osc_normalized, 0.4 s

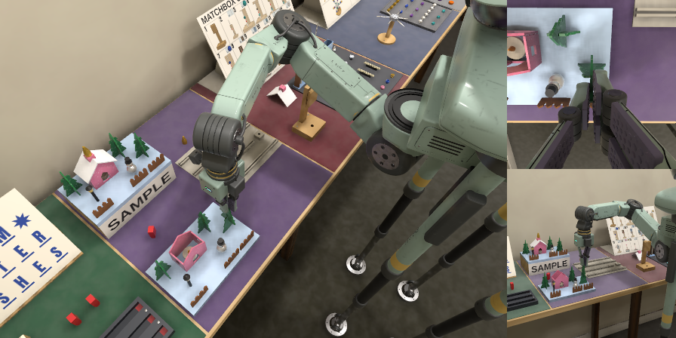R 533 267 131, 0 0 -100, -20 -98 0, 2. Base. Camera 305 590 827, 25 -52 -82, -90 -44 0

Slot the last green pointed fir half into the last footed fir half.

[-0.002, 0.000, -0.058, 0.000, 0.000, 0.000, 1.00, 0.000, 0.000, 0.000]
